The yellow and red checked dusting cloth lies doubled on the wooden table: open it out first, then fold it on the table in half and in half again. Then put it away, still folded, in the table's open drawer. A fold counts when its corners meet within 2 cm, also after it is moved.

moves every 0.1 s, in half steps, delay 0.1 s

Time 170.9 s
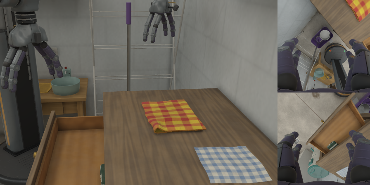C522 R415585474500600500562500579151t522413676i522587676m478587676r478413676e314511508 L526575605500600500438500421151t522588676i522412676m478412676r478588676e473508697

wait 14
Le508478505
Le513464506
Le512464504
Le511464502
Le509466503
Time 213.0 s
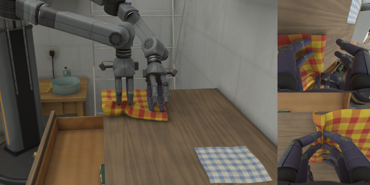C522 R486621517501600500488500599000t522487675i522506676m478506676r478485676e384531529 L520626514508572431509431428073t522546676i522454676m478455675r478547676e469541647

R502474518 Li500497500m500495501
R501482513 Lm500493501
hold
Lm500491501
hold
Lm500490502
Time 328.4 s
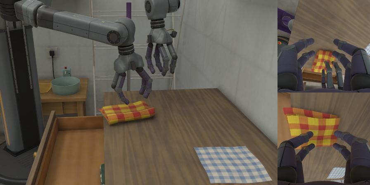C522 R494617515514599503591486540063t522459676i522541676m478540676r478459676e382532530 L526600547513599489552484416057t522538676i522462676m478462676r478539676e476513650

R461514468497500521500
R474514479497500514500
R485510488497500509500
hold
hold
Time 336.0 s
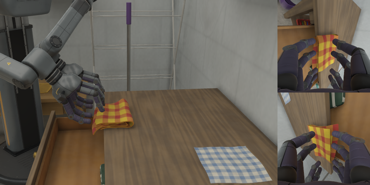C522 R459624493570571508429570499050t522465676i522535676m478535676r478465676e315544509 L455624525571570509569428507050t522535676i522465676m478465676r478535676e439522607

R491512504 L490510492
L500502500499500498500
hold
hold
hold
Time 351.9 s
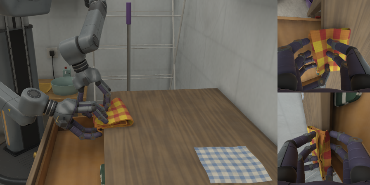C522 R465639495591541510460591495039t522469676i522527675m478526675r478469675e317575534 L462632521537593504592463511050t522517676i522448676m478448676r478518676e448529615

hold
hold
Lm500501500
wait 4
L500506500501500494500
L500508500501500487500
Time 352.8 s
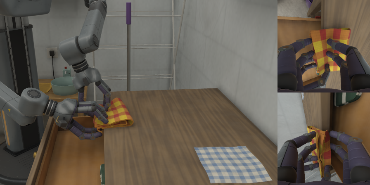C522 R465639495591541510460591495039t522469676i522527675m478526675r478469675e317575534 L462632521537593504592463511043t522517676i522455676m478459676r478518676e448530615

L500508500502500484500
L500508500502500484500
hold
L502504499501500497500
L503504501
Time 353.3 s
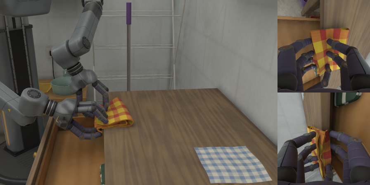C522 R465639495591541510460591495039t522469676i522527675m478526675r478469676e317575534 L462633521548588505587452511043t522517676i522455676m478459676r478517676e444529612

hold
hold
Li500513501m500512501
Li500512501
Li500512500m500512500
Li500513499m500512499
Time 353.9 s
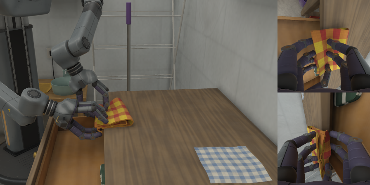C522 R465639495591541510460591495039t522469676i522527675m478526675r478469676e317575534 L462633521548588505587452511035t522517676i522463677m478467677r478517676e444529612

Li500513499
hold
hold
hold
hold
Li500487501m500487501
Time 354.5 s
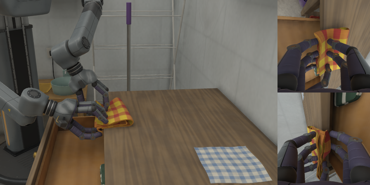C522 R465639495591541510460591495039t522469676i522527675m478526675r478469676e317575534 L462633521548588505587452511024t522519676i522476676m478477676r478519676e444529612

Li500486501
Li500486500m500487500
Li500487499m500487499
Li500487499m500487499
Li500489499
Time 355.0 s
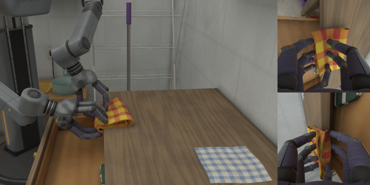C522 R465639495591541510460591495039t522469676i522527675m478526675r478469676e317575534 L462633521548588505587452511041t522518676i522458677m478459676r478518676e444529612

hold
Li500497500
hold
hold
L503502501499500510500
L504500500498500518500
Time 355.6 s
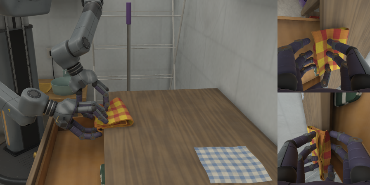C522 R465639495591541510460591495039t522469676i522527675m478526675r478469676e317575534 L462633521547588505587453511050t522518676i522449676m478452676r478518676e444529612

L504500500498500523500
L503502501499500520500
L503504501499500513500
hold
hold
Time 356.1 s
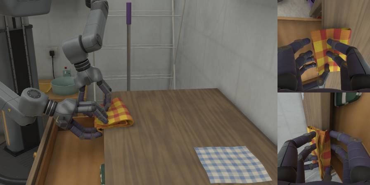C522 R465639495591541510460591495039t522469676i522527675m478526675r478469676e317575534 L462632521533594504594467512050t522518676i522449676m478452676r478518676e449530616

hold
L497508499500500493500
L497508499501500487500
L497508499502502489500
L500506500
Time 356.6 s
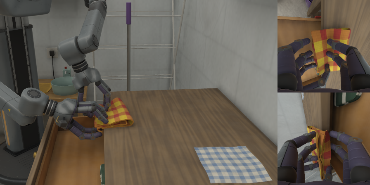C522 R465639495591541510460591495039t522469676i522527675m478526675r478469676e317575534 L462632521539592504591461511050t522518676i522449676m478452676r478518676e448529615

L500504500500500500500
hold
Li500510500m500511500
Li500516500m500515500
Lm500514500
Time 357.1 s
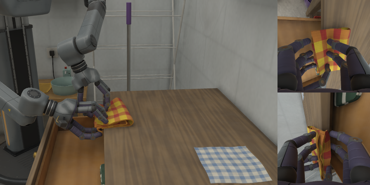C522 R465639495591541510460591495039t522469676i522527675m478526675r478469676e317575534 L462632521540592504591460511045t522518676i522454676m478457676r478518676e447529614

Lm500509500
hold
hold
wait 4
L500500500
L500496500
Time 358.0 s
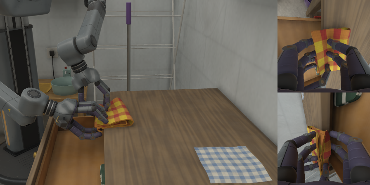C522 R465639495591541510460591495039t522469676i522527675m478526675r478469676e317575534 L462632521540592504591460511034t522518676i522465676m478469676r478518676e447529614

L500492500
L500488500
L503486501
L504484500
L504484500
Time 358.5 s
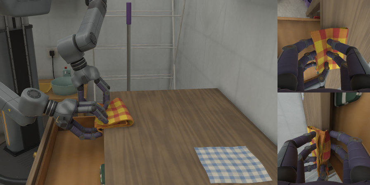C522 R465639495591541510460591495039t522469676i522527675m478526675r478469676e317575534 L462629521539592504591460511034t522518676i522465676m478469676r478518676e449528615

L504486500
L503492501
hold
hold
R500500500500500500500
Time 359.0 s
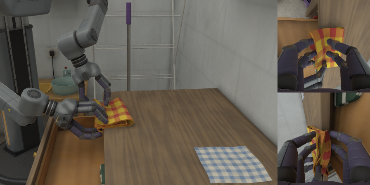C522 R465639495591541510460591495039t522469676i522527675m478526675r478469676e317575534 L463627521539592504591460511034t522518676i522465676m478469676r478518676e450526616

hold
hold
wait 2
L503494501
L504488500
L507486500
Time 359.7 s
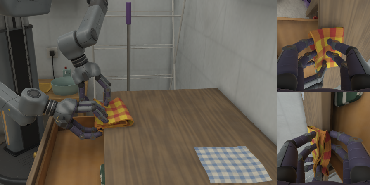C522 R465638495591540511460592495038t522469676i522527675m478526675r478470676e317575534 L463626521539592504591460511034t522518676i522465676m478469676r478518676e450526616

R500504500 L508486502
L508484502
L508486502
L507492500
hold
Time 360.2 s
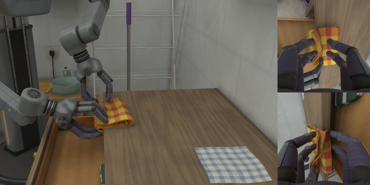C522 R465638495591540511460592495038t522469676i522527675m478526675r478470676e317575534 L465622521539592504591460511034t522518676i522465676m478469676r478518676e452524617

hold
L500500500
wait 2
Lt500495500i500505500m500505500r500495500
L500502500
L500504500t500495500i500505500m500505500r500495500
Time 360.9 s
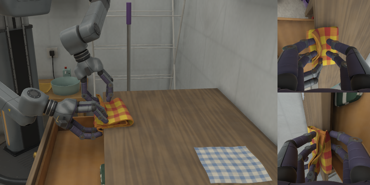C522 R465638495591540511460592495038t522469676i522527675m478526675r478470676e317575534 L465622521539592504591460511029t522515676i522467676m478471676r478516676e452524617

Lt500495500i500506500m500505500r500494500
L498504501t500495500i500505500m500505500r500495500
L497504499t500495500i500505500m500505500r500494500
L496504500t500495500i500505500m500505500r500494500
L496502500t500495500i500505500m500505500r500494500
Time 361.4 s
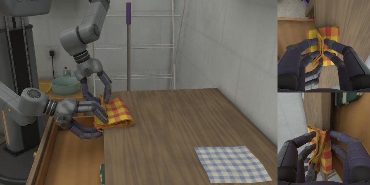C522 R465638495591540511460592495038t522470676i522527675m478526675r478470676e317575534 L465623521539592504591460511014t522507676i522474676m478478676r478508676e452524616

L497502499t500495500i500505500m500506500r500494500
L497502499i500506500m500506500
L497502499i500506500m500507499
L497502499i500507499m500508498
Li500508499m500505499
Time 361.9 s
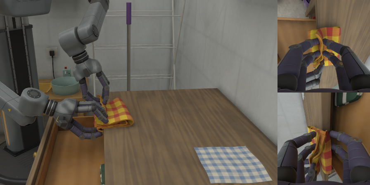C522 R465638495591540511460592495038t522469676i522527675m478526675r478470676e317575534 L464623521539592504591460511005t522504677i522479677m478481677r478505678e451524616

Li500508499m500504499
L500500500t500491496i500513495m500513495r500487494
Lt500478488i500531485m500532484r500469481
Lt500467478i500546471m500547471r500455466
Lt500465476i500550468m500551467r500452462
Li500549468
hold
R500502500m500501500r500502500
R500496500t500499500i500502500m500503500r500501500
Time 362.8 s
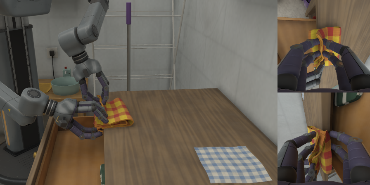C522 R465638495591540511460592495038t522470676i522527675m478526675r478470676e317575534 L464623521539592504591460511001t522502676i522482677m478483676r478504677e451525616

R497488499t500497500i500505500m500506500r500498500
R489486498499500503500t500496500i500507500m500508500r500495500 L501498502
R481488496500500504500 L501492502496502498500
R471492492499500506500t500498500 L504486502494502494500
R464494492498500508500 L505480504492502495500
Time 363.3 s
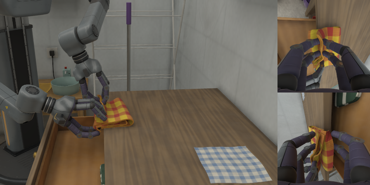C522 R463636494590542510458591495047t522466676i522532675m478533676r478467676e313572532 L464623521540592504591460511001t522502676i522482677m478483676r478504677e452524617

R460488490499500513500 L509472503490502495500
R459482488499500517500 L512466504488502493500
R465472489499498520500 L515464505487504494500
R474464493497498521500 L518462505484504494500m500550468
R491454497498498523500 L520464506486502493500
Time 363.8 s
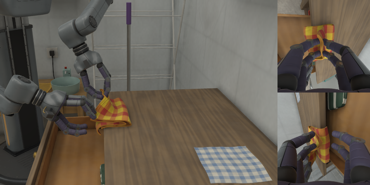C522 R452632491584554509446584494050t522465676i522534675m478535676r478465676e304560522 L467615521545589493589456513001t522502676i522482676m478483676r478504677e460518623

R506450501498498523500 L520470506487502494500
R516454502498498523500 L515478505491502497500
R520462501499500520500 L512484504492502498500
R514476500 L506492501
hold
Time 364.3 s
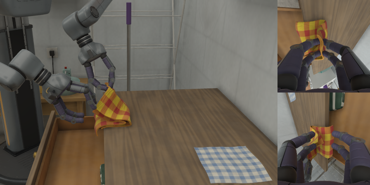C522 R453621491572569508431572492050t522465676i522534675m478535676r478465676e307543510 L471607522549585481587454516001t522502676i522482676m478483676r478504677e466513630

hold
hold
hold
hold
hold
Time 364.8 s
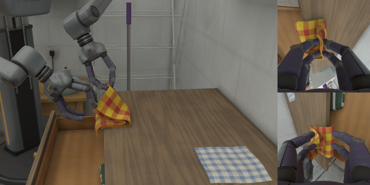C522 R453620491571570508430571492050t522465676i522534675m478535676r478465676e308543509 L472607522549585481587454516001t522502676i522482676m478483676r478504677e466513630

R501498502
hold
R501500502
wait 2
R500496507509512499500t500497500i500504500m500503500r500497500
R498492516517522496500
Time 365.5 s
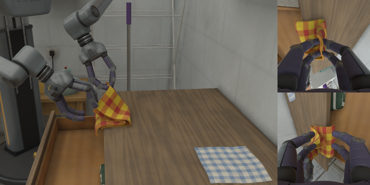C522 R454620491571570508430571492050t522465676i522534675m478535676r478465676e308543509 L472607522549585481587454517001t522502676i522482676m478483676r478504677e466513631

R498492518518526495500
R498492518518526495500
R500492519519526493500
R502494518519526493500
R501494516519526493500
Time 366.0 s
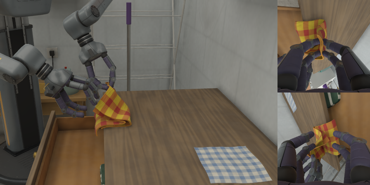C522 R454618496575566502435573521057t522462676i522538675m478538676r478462676e304541509 L472607522549585481587454517001t522502676i522482676m478483676r478504677e466513631

R501492516519526493500
R500494519520524490500
R502494518520524490500
R502496518520524490500
R504494517520524490500
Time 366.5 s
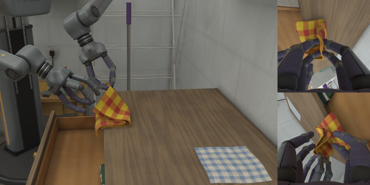C522 R454616500580559495450572549057t522462676i522538675m478538676r478462676e302539509 L472607522549585481587454517001t522502676i522482676m478483676r478504677e466513631

R505496518520524487500
R505496518520524487500
R504496517520522487500
R504496514519520485500
R503498508511514491500
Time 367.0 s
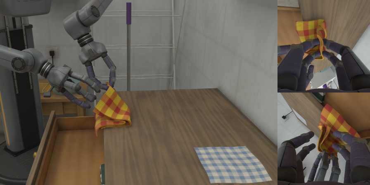C522 R455614505585551487472565571057t522462676i522538675m478538676r478462676e299546513 L472607522549585481587454517001t522502676i522482676m478483676r478504677e466513631

R499500503
R500500500
hold
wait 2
R498500501
R497500499e501490494
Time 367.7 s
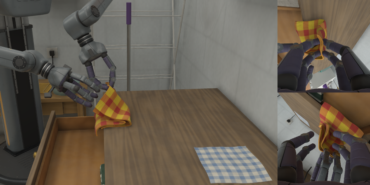C522 R456614505586548484479563575057t522462676i522538675m478538676r478462676e297551517 L472607522549585481587454517001t522502676i522482676m478483676r478504677e466513631

Re501490494
R500498500
hold
hold
R514504500
R532508501
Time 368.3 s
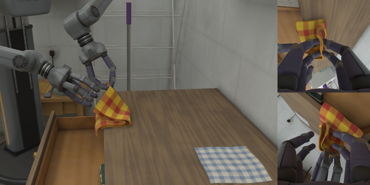C522 R455614505586548485479563575057t522462676i522538675m478538676r478462676e297550516 L472607522549585481587454517001t522502676i522482676m478483676r478504677e466513630

R540512500
R540512496
R533504486497496502500
R526492478493492504500
R519484478487484509500
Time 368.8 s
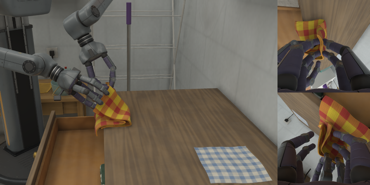C522 R465617504586548485477563574057t522462676i522538675m478538676r478462676e307553516 L472607522549585481587454517001t522502676i522482676m478483676r478504677e466513630

R514482484483478514500
R509480485480478513500
R507484493482476512500
R507484493482474512500e520466483
R509482492480474510500
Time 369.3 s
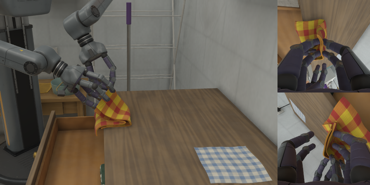C522 R469613500583556493458570557057t522462676i522538675m478538676r478462676e314540508 L472607522549585481587454517001t522502676i522482676m478483676r478504677e466513630

R510482493480474510500
R513484499482474509500
R515482497482472509500
R515484497482472509500
R516484495484472508500
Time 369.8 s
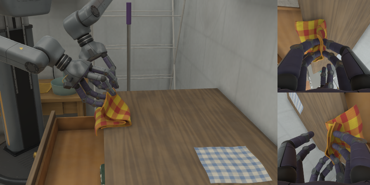C522 R472608499577563503439573531057t522462676i522538675m478538676r478462676e319538506 L472607522549585481587454517001t522502676i522482676m478483676r478504677e466513630

R517482494485472510500
R520482494487472509500
R520484494490476507500
R511492498494486506500
hold
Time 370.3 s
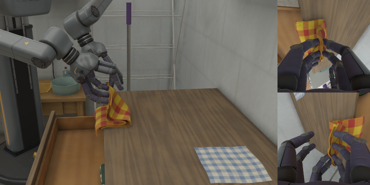C522 R476604497570570513429570504057t522462676i522538675m478538676r478462676e328538506 L472607522549585481587454517001t522502676i522482676m478483676r478504677e466513631

hold
hold
hold
hold
hold
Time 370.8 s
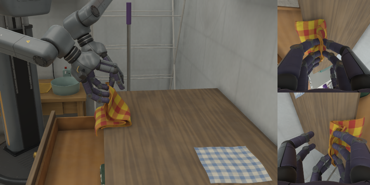C522 R477604497569571514428569502057t522462676i522538675m478538676r478462676e329537506 L472607522549585481587454517001t522502676i522482676m478483676r478504677e466513631

hold
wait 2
R482496502494492494500t500491500i500509500m500509500r500491500 L497506499503500501500
R464496504488486489500t500486500i500514500m500514500r500486500 L494514499506500501500
R456506502490490488500 L492522498507498500500
R460518500496496486500 L493526497509498499500
